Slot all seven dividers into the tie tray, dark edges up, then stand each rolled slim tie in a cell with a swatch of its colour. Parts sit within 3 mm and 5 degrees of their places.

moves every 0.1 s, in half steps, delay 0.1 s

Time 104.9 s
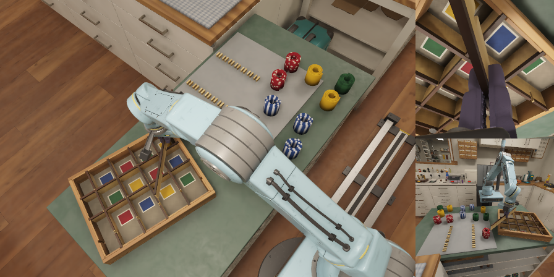C563 R453700348500600500600500499004e503605300

R495500474500464500500
R497500475500464500500
R496498473500464500500
R496500473500464500500
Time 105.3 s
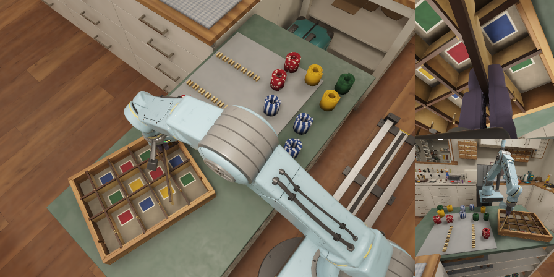C563 R452699342500600500596500527004e504603299

R495502474501464498500
R497500475500464500500
R497498473500464500500
R497498473500466500500
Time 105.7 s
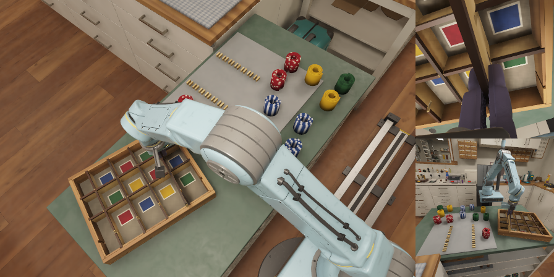C563 R451700336500600500585499553004e505601298

R495500474500466500500
R496502473498464499500
R497502473500464500500
R497500473500464500500
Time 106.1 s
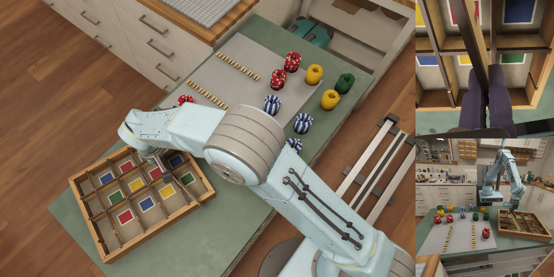C563 R450700330501600500568499573004e506600297

R497498473501464498500
R497500475501466498500
R496500473500464500500
R496500473498464499500
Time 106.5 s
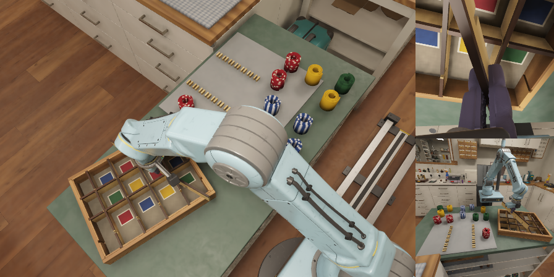C563 R449700325501600501545499589004e507599296

R497500475498464499500
R497500475500464500500
R497500475500466500500
R496500473500466500500
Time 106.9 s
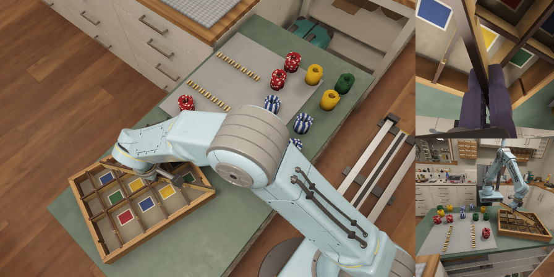C563 R449700319501600501519499598004e507598296

R496500473500464500500
R496500473500464500500
R497500475500464500500
R497500475500464500500
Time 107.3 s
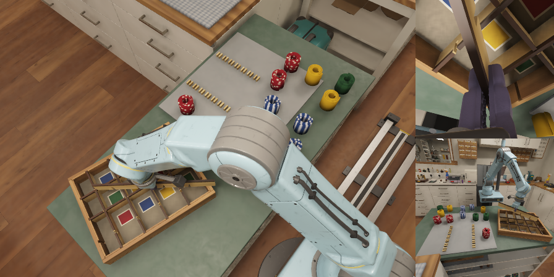C563 R448700313501600501491499600004e508597295

R497498473501464498500
R496498473499466497500
R496498473498464499500
R497500475500464500500
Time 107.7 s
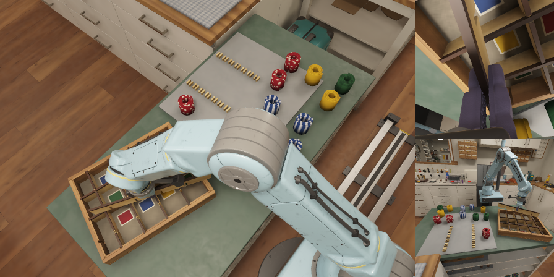C563 R447700307502600501464500593004e508597295

R497502475500466500500
R493514478500476500500
R491528484500486500500
R492532486
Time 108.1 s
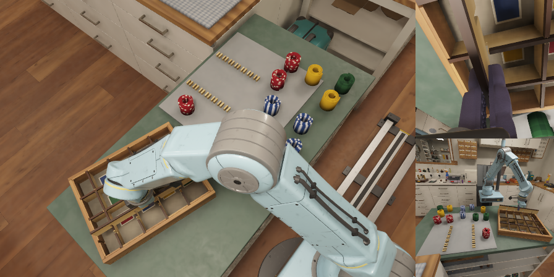C563 R445703302502600502446500584004e506598294

R493530491500498500500
R496516494
R498506499
hold
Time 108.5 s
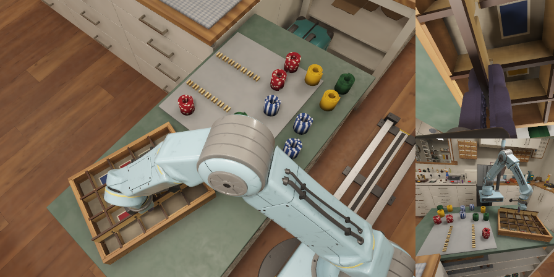C563 R444707301502600502445500584004e503601294

hold
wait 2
R502498501
hold
hold
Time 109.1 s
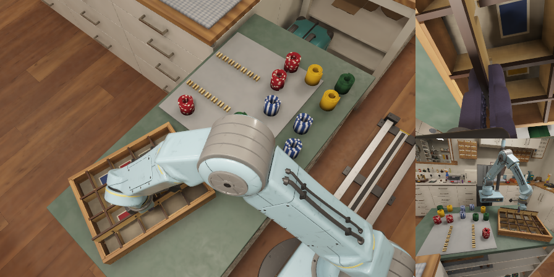C563 R445707301502600502446500584004e504601294

hold
R500506500
R498510499
R498510499
R498506499
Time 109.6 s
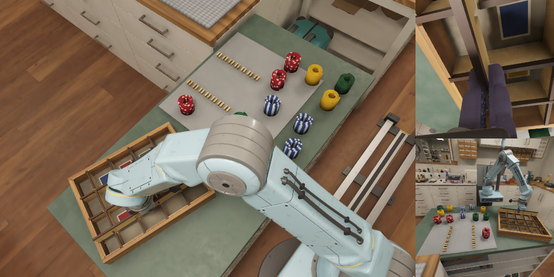C563 R444709301502600502446500584004e503602294

R500504500
R498504499
hold
R498502499
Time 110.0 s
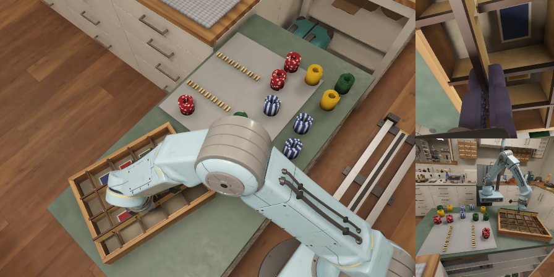C563 R444709301502600502446500584004e502602294

R500502500
R500504500499500502500
R500506500
R500508500497500501500
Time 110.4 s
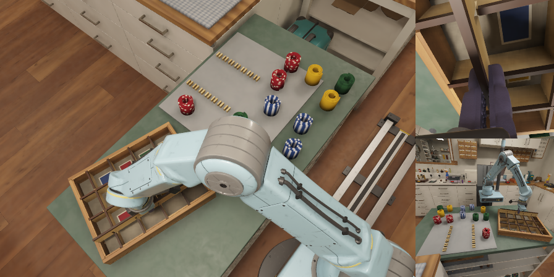C563 R444710301501600501446500584004e502603295

R500508500497500501500
R502506501
R502504501499500502500
R500502500
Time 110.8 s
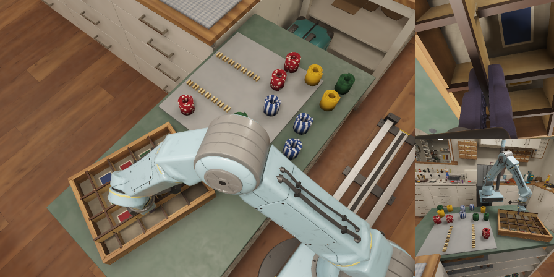C563 R444712301500600500446500584004e502603296

hold
hold
R500504500
R500510500
R500514500
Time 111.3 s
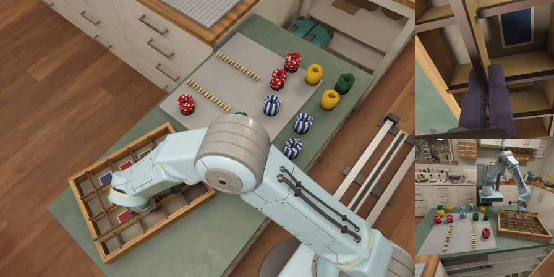C563 R444712301500600500446500584004e502604296

R502514501
R502512501
R500512500
R500514500
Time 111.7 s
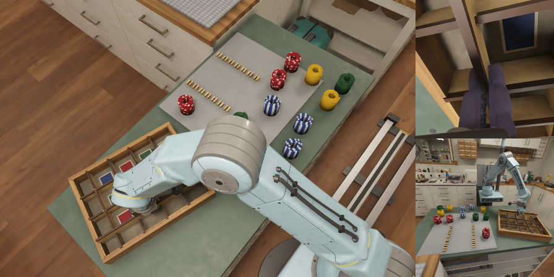C563 R444715301500600500446500584004e500606296

R500514500
R500514500
R500514500
R500512500
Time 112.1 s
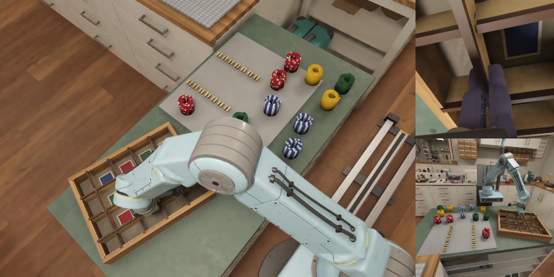C563 R444719301500600500446500584004e499607297

R500510500
R500506500
R500504500
R500504500
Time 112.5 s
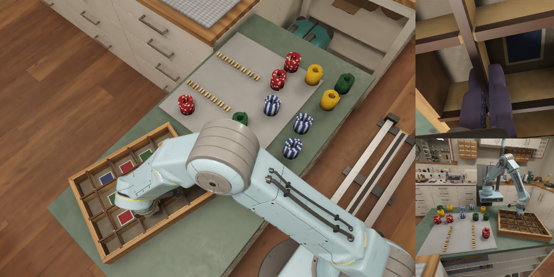C563 R444720301500600500446500584004e498608297

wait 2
R500504500500500500514
R500504500500500500506
R500504500
hold
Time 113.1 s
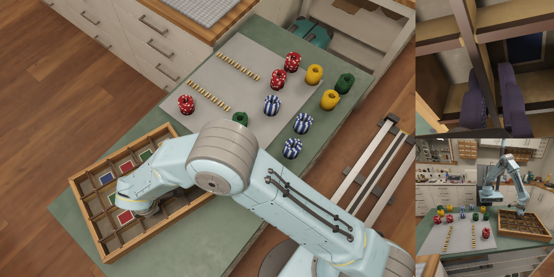C563 R444721301500600500446500584012e498609297

hold
hold
R501484498
R503464497
R503444497
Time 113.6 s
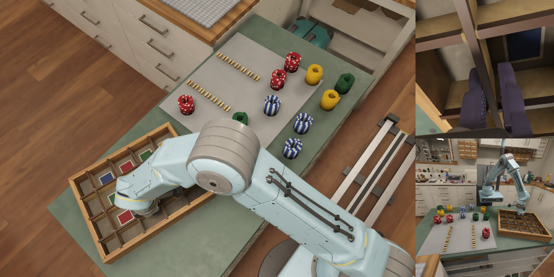C563 R444717301500600500446500584012e500606296

R502430501500500500504
R513432511
R531446525500500500511
R552470543
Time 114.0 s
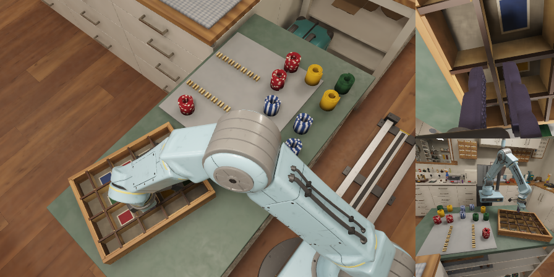C563 R448703303500600500446500584022e508597296

R566490557500500500512
R574502565
R574502563500500500512
R574502563
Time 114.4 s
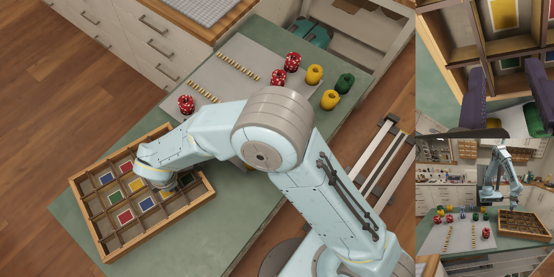C563 R463702316499600500446499584041e518592302

R576500565501500498512
R576500565
R573498562500500500512
R574498563
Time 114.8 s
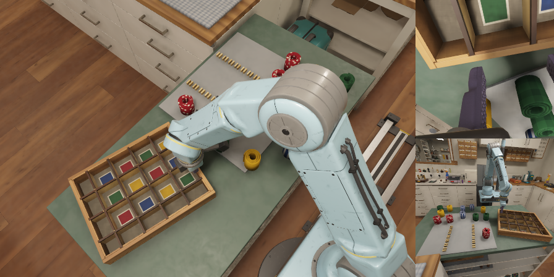C563 R480702330500600500446500584059e529590309

R576500564500500500507
R574502563
R574500563
R576500564
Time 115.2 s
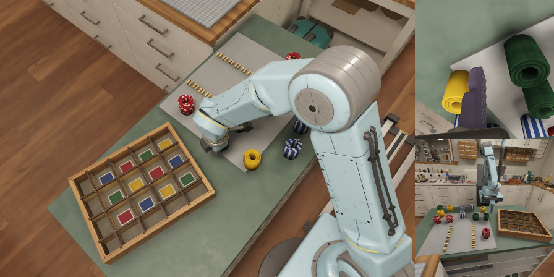C563 R497702345500600500446500584066e540588315

R574500563
R574500563
R574500563
R574500565
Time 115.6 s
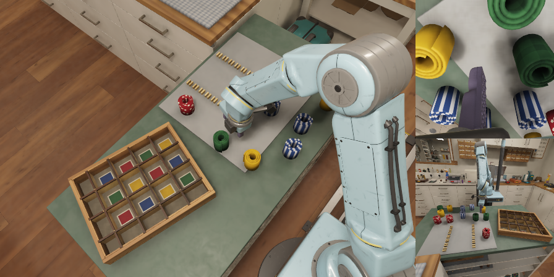C563 R513702358500600500446500584066e551589321

R574500565
R574500565
R574500563
R574502563
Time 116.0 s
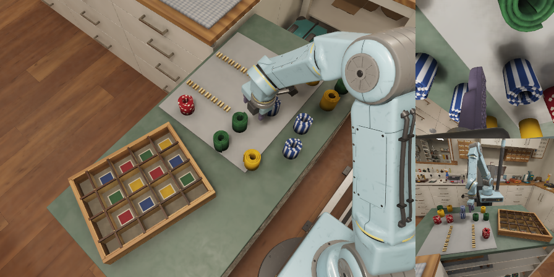C563 R530702373500600500446500584066e562592326

R571504560
R551514545
R530526527
R514532514
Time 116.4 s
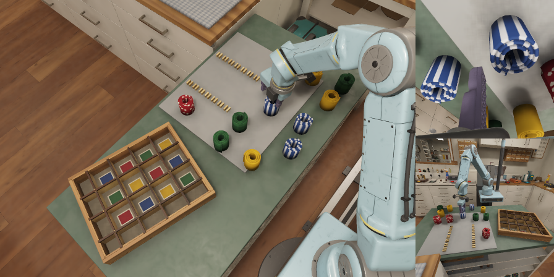C563 R541705383500600500446500584066e569596332

R504532506
R499528502
R499526502
R499520504
